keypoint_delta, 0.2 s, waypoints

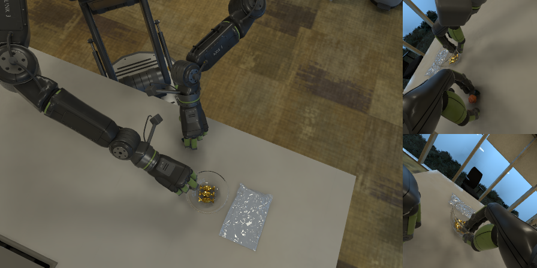R -5 822 174, 38 90 -20, 80 -43 -42, 1, tips 15 38 124, 24 53 126, 6 54 125, -10 42 58, -22 41 52. L -13 856 331, 0 100 0, -21 0 98, 39, tips 15 -20 124, 24 -74 125, 7 -74 125, -10 -40 66, -22 -39 60. Camera 1621, 3 93 37, 100 -3 0

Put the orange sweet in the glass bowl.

R500500500504498498496502502t500507498i499497498m500498499r500499501l500500500 L500499501501500491498500507t500496500i500505500m500503500l500500500
